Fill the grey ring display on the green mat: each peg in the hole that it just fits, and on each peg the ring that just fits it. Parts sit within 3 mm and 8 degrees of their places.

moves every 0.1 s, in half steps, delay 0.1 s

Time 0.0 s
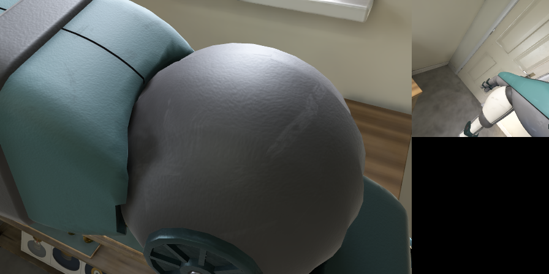C545 R527578262500600499596500471096t515488623i521606624m504606625e415517294

hold
Rm500498500
Ri498500500m500481499
Ri496500500m500456485
Ri495500500m501445462
Rm502459456
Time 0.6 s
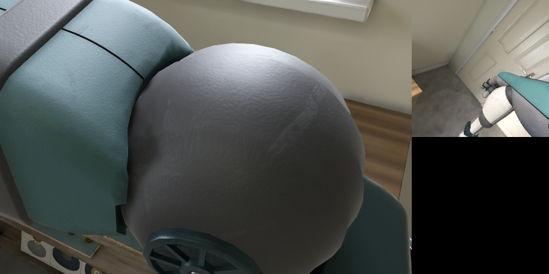C545 R527578262500600499596500470092t515488623i519605624m504583622e415517294

Ri498500500m502483469
hold
Rm500499494
Rt500501500i500499500m500500496
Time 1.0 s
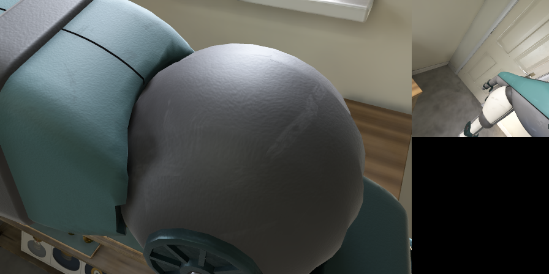C545 R527578262500600499596500470072t515488623i516605624m506544578e415517294

R498500511t500511501i500489501m500500497
R498502525502498500500t500515501i500488501
R496504552502492500500t500514499i499485495
R496508581500486500500t500511493i500486488
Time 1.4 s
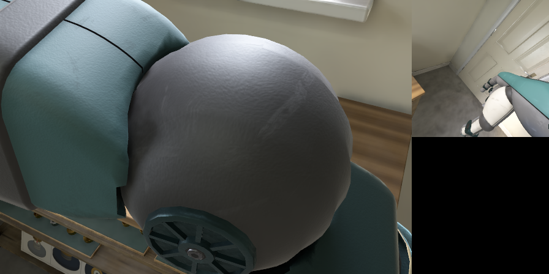C545 R527579265500600500596500471054t515500624i516594625m506544575e414517295

R491512603500482500500t500513484i500487483
R487516612500480500500t500510485i501490488
R483518613500480500500t501511489i501490494
R481522613500480500500t501511496i501491499
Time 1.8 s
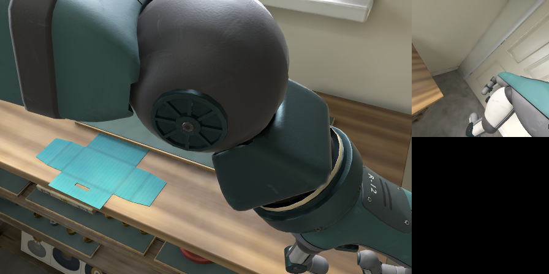C545 R525581285500600500599500484030t516515609i516576608m506544575e410514300

R480528616502480500500t501507498i501495500
R476532617502480501500t500503499i500497500
R473534613500478502500
R472534609500478500500i500499500
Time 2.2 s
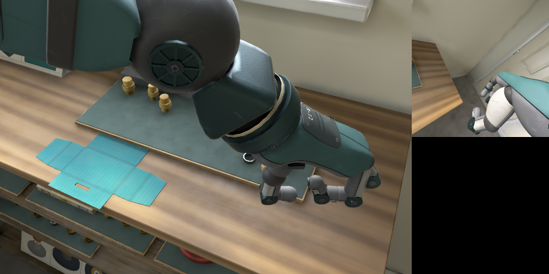C545 R520587308500600500600500499018t517524606i517569608m506544575e406513305

R467536606500478500500t500498500i500499500
R462540608502480500500t501502500i501496499m500500498
R463544607502480500500t501502500i500499500m500500499
R467546604500478500500t500503499i500498499
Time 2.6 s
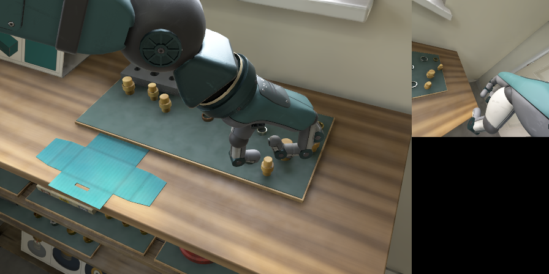C545 R513595329500600500599500514016t517524606i518566607m506544574e403512309

R471550603500478502500t500501500i500502500m500500501
R477552604500480502500
R493558600502482500500
R512564594502484500500
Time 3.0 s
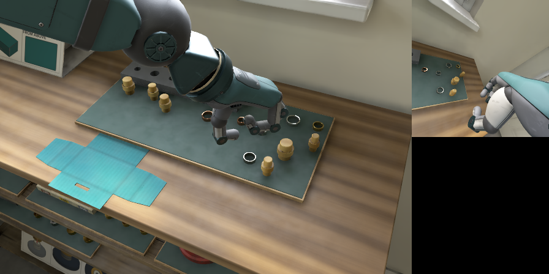C545 R508605349500600500596501529015t517526606i518568607m506544574e405513314

R535568578500488500500
R556568557
R555562534
R539554518
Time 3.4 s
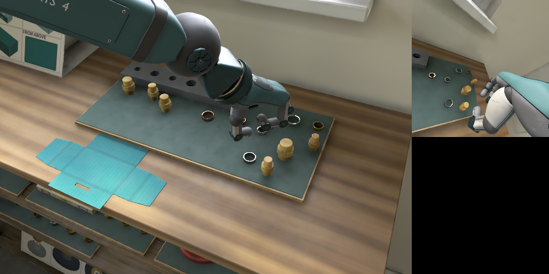C545 R514618362499600499593501536016t517525606i518568607m506544574e418520321

R520538506
R509524502
R502512500
R500504500
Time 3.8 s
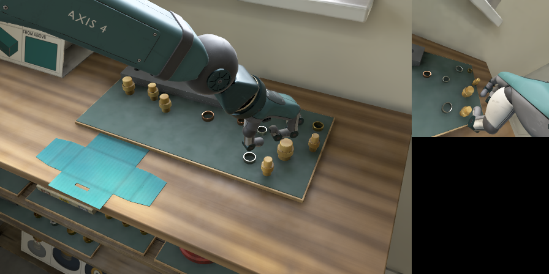C545 R520627364499600500593501536016t517525606i518568607m506544574e426525324

hold
hold
R499514496
R499528494
R499542494
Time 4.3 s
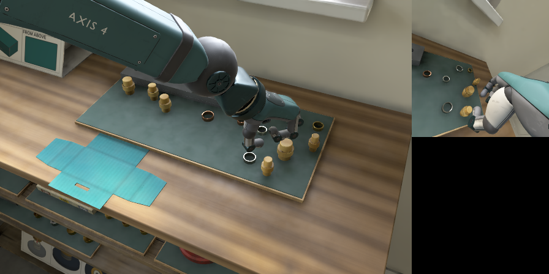C545 R520628364500600500593500536016t517525606i518568607m506544574e426525324

R501546496
R501540498
R501530498
R500518498
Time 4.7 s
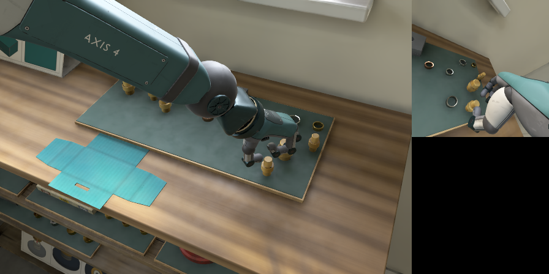C545 R520636363500600500593500536016t517525606i518568607m506544574e430528325

R500510500
hold
R500500500
hold
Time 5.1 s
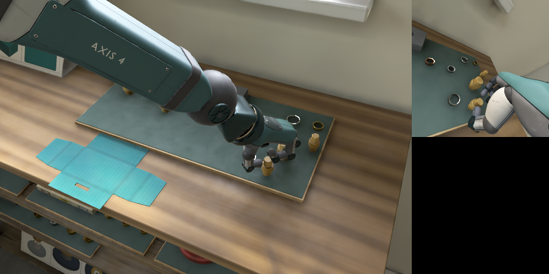C545 R520639363500600500593500535016t517525606i518568607m506544574e431530326

hold
Rt500505500i500496500
R500502500
Ri500496500
Ri500495500
Rt500501500
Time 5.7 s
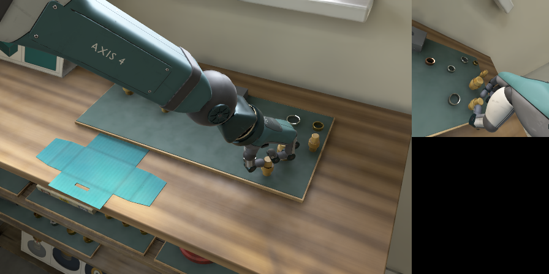C545 R520639363500600500593500535009t517530606i518564607m506544574e431530326

Rt501502500i501495500
Rt501503500i501495500
Rt500503500
Rt500500499i500499499
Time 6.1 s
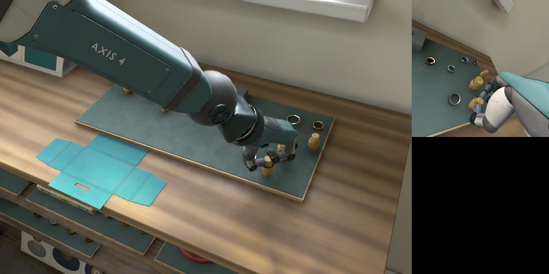C545 R520639363500600500593500535005t518532607i518560608m506544574e431530326

Rt500502498i500498498m500500497
R500498500
R499484502t500504499i500496499m500500497
R494470510m500500497
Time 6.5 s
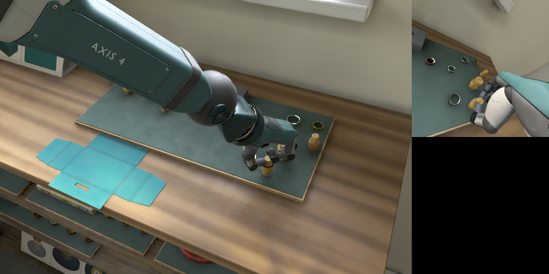C545 R520639363500600500593500535004t518532606i518559607m506544572e431530326

R476456530500494500500m500500497
R457452553500488500500i501496498m500500497
R439466572500484500500
R431486582500480500500m500500497
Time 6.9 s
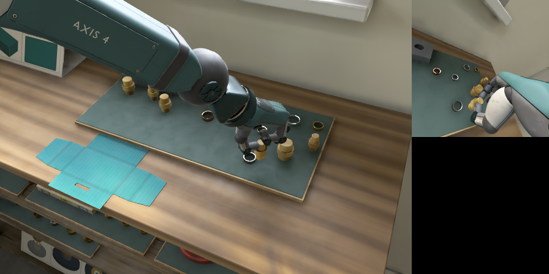C545 R515631369500600500592500539004t517533606i518559608m506544568e426525326

R428498587500478500500
R426500589500478500500
R423500592500478502500m500501498
R421502592500478502500
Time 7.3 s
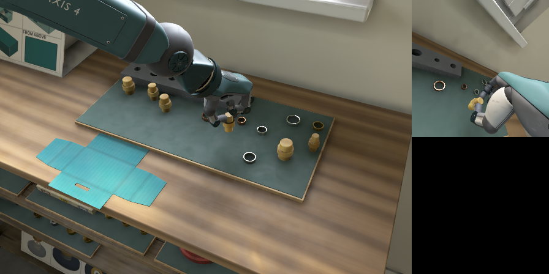C545 R501629385501600500585500553004t517533606i518559608m506544566e419523331

R419502593500478500500
R419500593500478500500
R421498592500478500500
R421498592500478500500
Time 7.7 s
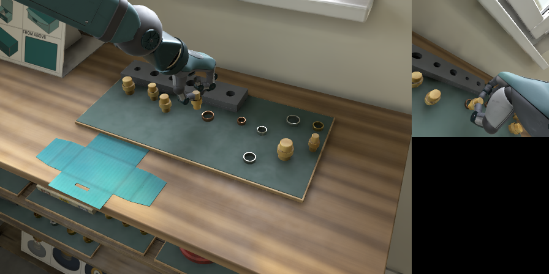C545 R487630401500600500577500564004t517533606i518559608m506545564e414522337

R421500592500478500500
R421500592500478500500
R421500592500478500500
R422498588502478500500
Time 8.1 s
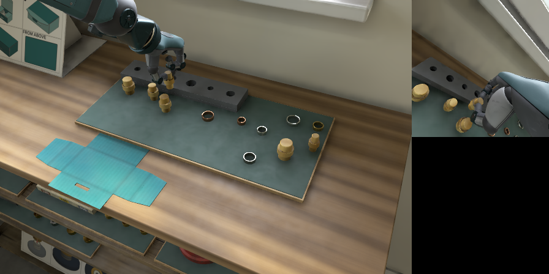C545 R470629422500600499564500577004t517533606i518559608m506545564e409523343

R421498584502480500500
R426502577500482502500
R439504564500486502500
R458508547500490500500
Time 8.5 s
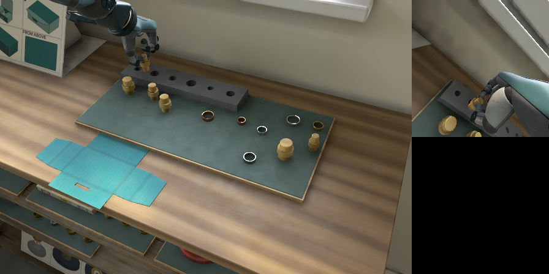C545 R455629439500600500552500586004t517533606i518559608m506545564e405526351

R475508526502494500500
R489510513
R497508503
hold
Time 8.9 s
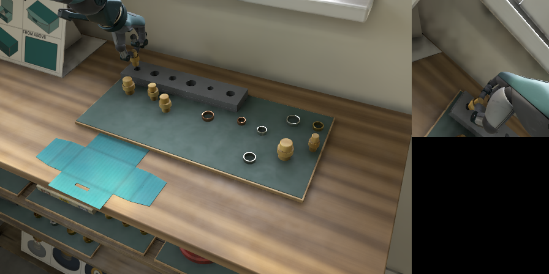C545 R449631445500600500547500588004t517533606i518559608m506545564e404528354

hold
hold
R502508501
R505516503
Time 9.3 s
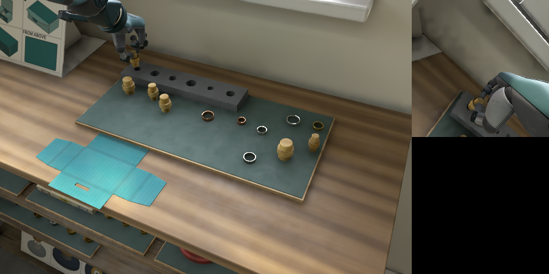C545 R449632445500600500547500588004t517533606i518559608m506545564e404528354

R505518503
R502514501
R500508502
R500506502
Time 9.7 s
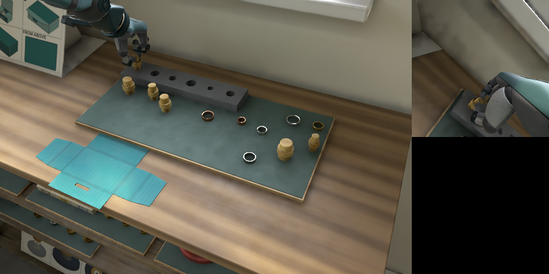C545 R449635446500600500548500588004t517533606i518559608m506545564e405530356

hold
hold
hold
R500504500
R500508500
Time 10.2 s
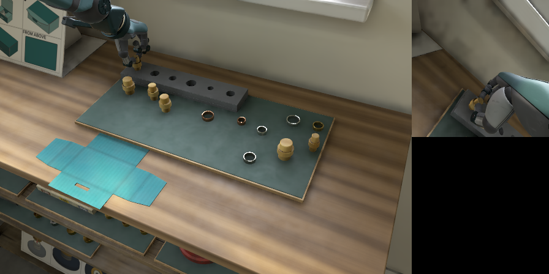C545 R449636446500600500548500588004t517533606i518559608m506545564e405530356

R500510498
R500510498
R500508498
hold
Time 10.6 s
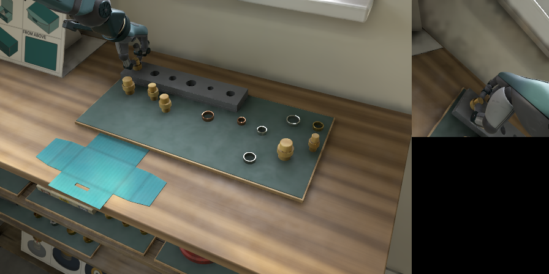C545 R449637446500600500548500588004t517533606i518559608m506545564e406531357

R498502500
hold
R500502500
hold
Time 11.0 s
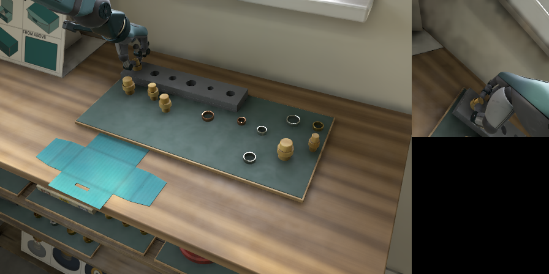C545 R449638446500600500547500588004t517533606i518559608m506545564e406531357

Rt501502499i500497498
R500500500t500501500i500499500
R500498498t500499500i500501500
R501488498t500496500i500503500
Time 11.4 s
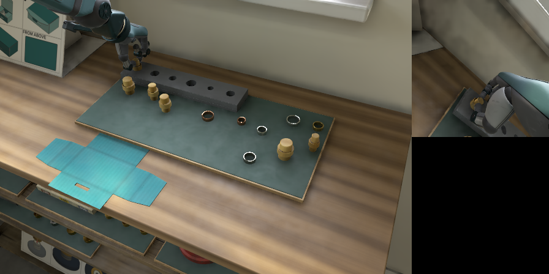C545 R449638446500600500548500588005t518533607i518560608m506545564e406531357

R501478494t500495500i500505499
R496468476500502500500t499489501i499512500m500499504
R490464457t499492501i498510500m500499507
R488474439500504500500t499496500i499506500m500499507
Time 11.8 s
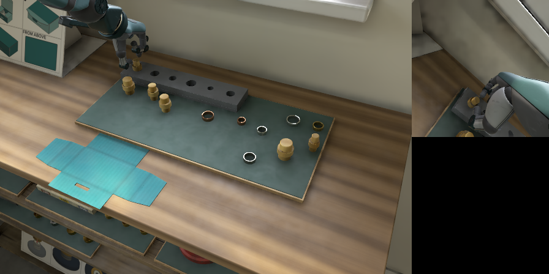C545 R449633442500600500548500588017t517524607i518568608m506544566e404528354

R488490433t500500499m500500506
R491504445498504500500
R493508463
R497510480
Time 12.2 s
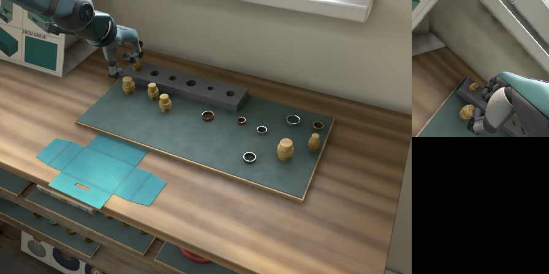C545 R446631430500600500550500586020t517522606i517572608m506544573e401522346

R498508492
R500506500
hold
hold
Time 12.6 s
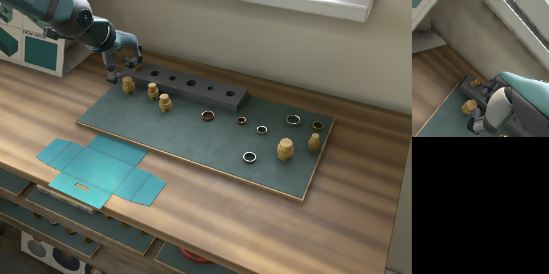C545 R446633429500600500550500586020t517523606i517572608m506544574e401521345

hold
R500512500
R500526502
R500530502
R499526502
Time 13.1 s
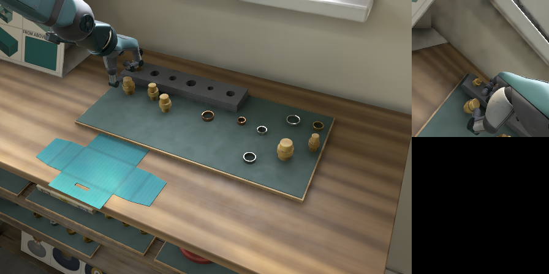C545 R446636429500600500550500586020t517523606i517572608m506544574e402522347

R498516500
R500508500
hold
R500502500
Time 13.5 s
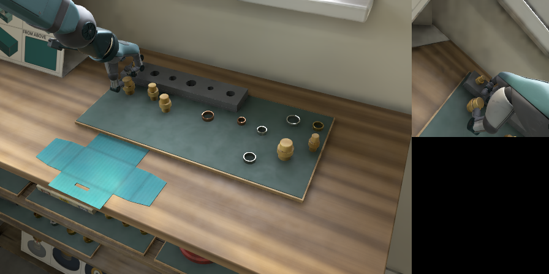C545 R446639429500600500550500586020t517523606i517572608m506544574e403524349

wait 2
R500500498t500505500i500495500
R500502498
Ri500495500
Ri501495500
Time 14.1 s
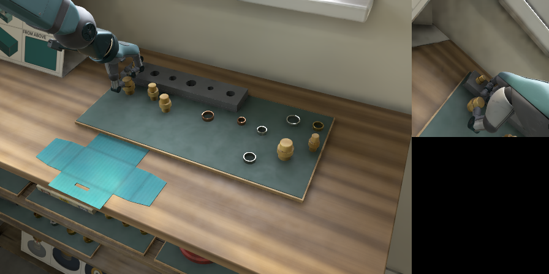C545 R446639429500600500550500586015t517526606i517568608m506544574e403524349

Ri501495500
Rt501502500i501495500m500500501
Rt501503500i501495500
Rt500499500i500499500
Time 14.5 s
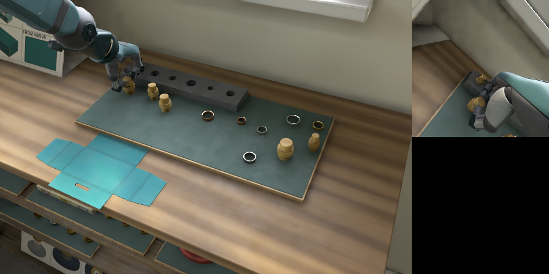C545 R446640429500600500550500586010t517528607i518563608m506544574e403524349

Rt500501499i500498499m500500499
Rt500503498i500497498m500500497
R500498500t500505498i500496498
R500488500m500500497
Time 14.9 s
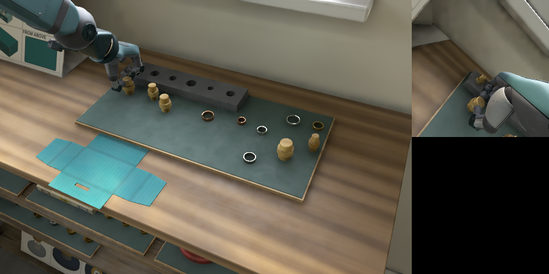C545 R446640429500600500550500586009t517529606i518562608m506544573e403524349

R505474503t500503499m500500497
R520458514500502500500m500500497
R535450527500504500500t500502499i501495498m500500497
R552462539500506500500
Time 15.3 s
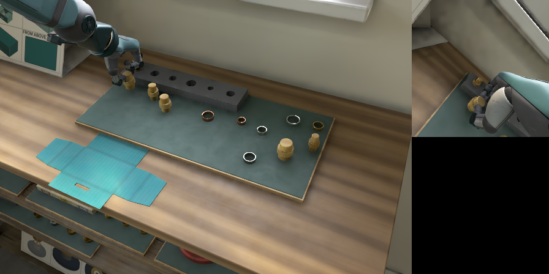C545 R447635430500600500551500586008t517530606i518562608m507544569e403523347

R559484544500506500500m500500497
R554500539
R539506528
R520508514502502500500m500501498
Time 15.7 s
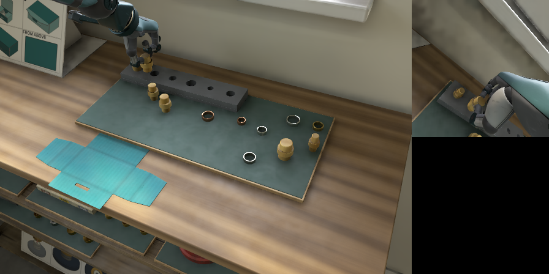C545 R458630439500600499554501584008t518530607i518562608m507544566e407527351

R507510504
R500508500
hold
hold
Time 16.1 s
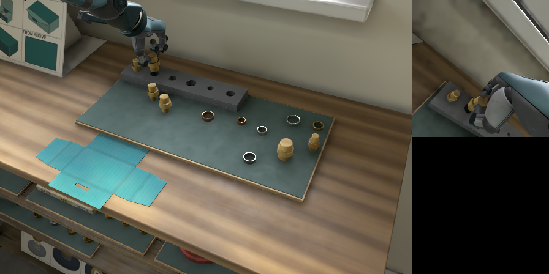C545 R461632440500600500555500584008t518530607i518562608m507545564e409529353

hold
R500506498
R498512499
R498514499
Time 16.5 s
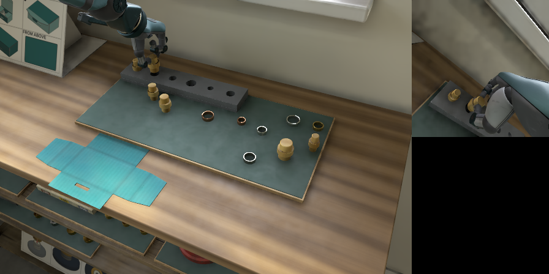C545 R460633440500600500555500584008t518530607i518562608m507545564e409529353

R500512500
R500510500
R500506502
hold
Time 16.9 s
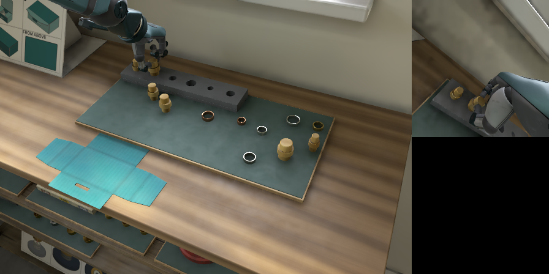C545 R460635440500600500555500584008t518530607i518562608m507545564e409530354

R500500500
hold
hold
R500504500
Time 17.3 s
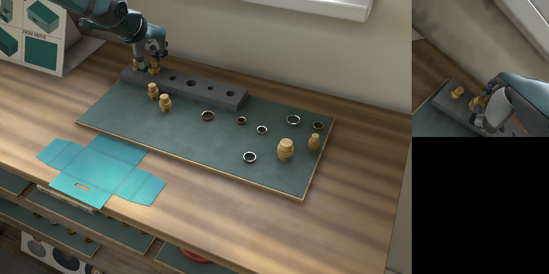C545 R460635440500600500555500584008t517530607i518562608m507545564e409530354

R500508500
R500512500
R500510500
R500508500
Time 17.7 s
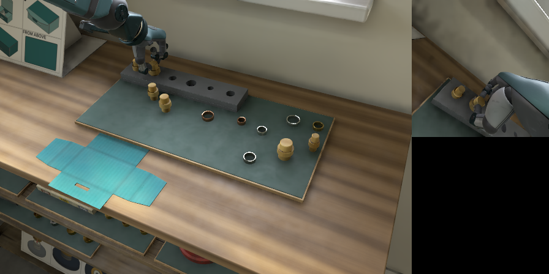C545 R460637440500600500555500584008t517530607i518562608m507545564e410531355

R500506500
hold
hold
R500500500t500501499i501497499
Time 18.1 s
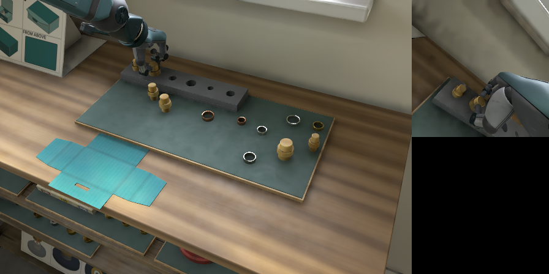C545 R460638440500600500555500584008t517530607i518562608m507545564e410531355

R500498498t500500501i500499500
R499490496t500498500i500502500
R500480492t499495500i499504500
R500468475500502500500t499493499i499507499m500499503
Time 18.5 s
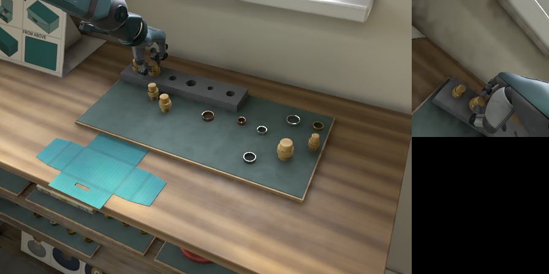C545 R460636440500600500555500584011t517529607i518564608m507545564e409531355

R502464456500504500500t500495499m500499505
R504474437500508500500t500499500m500500506
R504490429500508500500i500501500m500500506
R503502442498506500500m500500505
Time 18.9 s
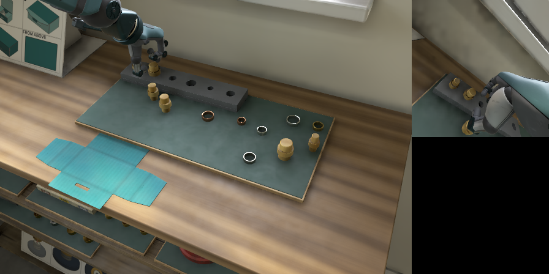C545 R460631430500600501558499582019t517524606i517570608m507544570e407525348

R505506458498504500500
R505510478
R502514491500502500500
hold
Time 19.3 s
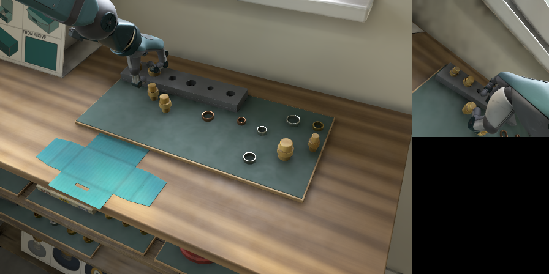C545 R461632423500600500560500580018t517524607i517570608m507544574e406522344

hold
Rm500500501
hold
R500502500
R500512500
R500522500
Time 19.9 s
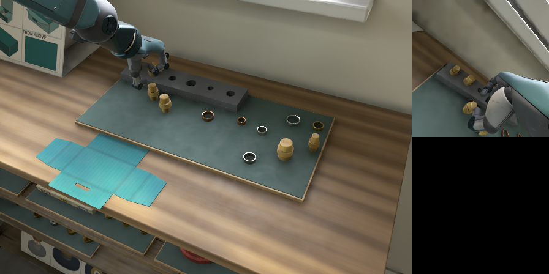C545 R461633423500600500560500580018t517524607i517570608m507544574e407523344

R500528500
R500524500
R501518498
R501510498
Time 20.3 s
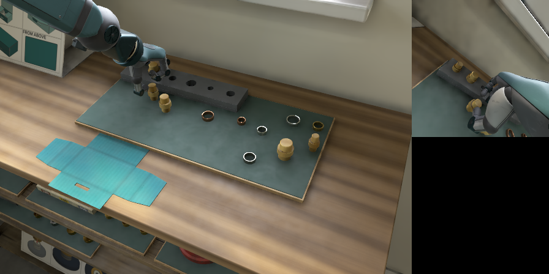C545 R461638423500600500560500580018t517524607i517570608m507544575e408525346

hold
R500500500
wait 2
Rt501505500i501495500
R498502499
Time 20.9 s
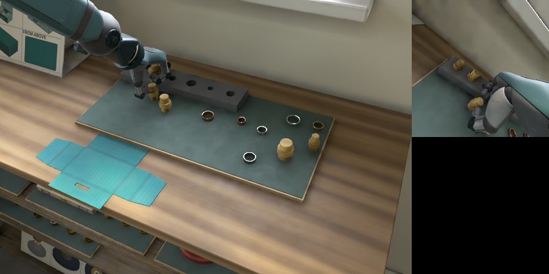C545 R461639422500600500560500580017t517524607i517570608m507544575e409525347

Ri500495500
Ri500495500
Rt500501500i500495500
Rt500502500i501495500
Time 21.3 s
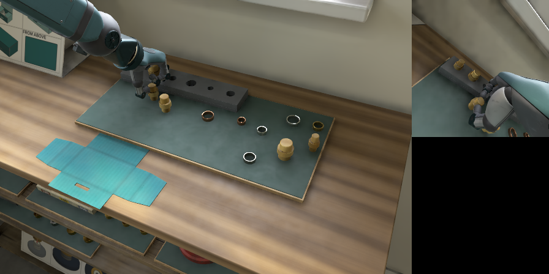C545 R461640422500600500560500580009t518529607i518563608m507544574e409525347

Rt500503500i501495500
Rt500499500i500499500
Rt500501498i500498498m500500498
Rt500503498i500497498m500500497
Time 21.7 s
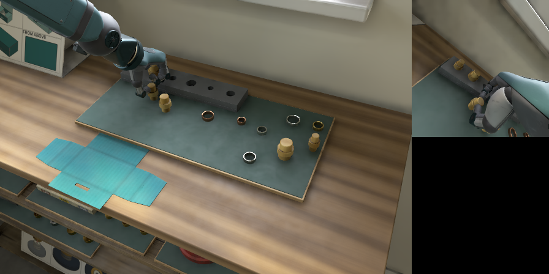C545 R461640422500600500560500580007t518530607i518560608m507544574e409525347

R500498500t501504498m500500497
R502490501i501497499m500500497
R505476503i501496499m500500497
R513460513t500502499m500500497
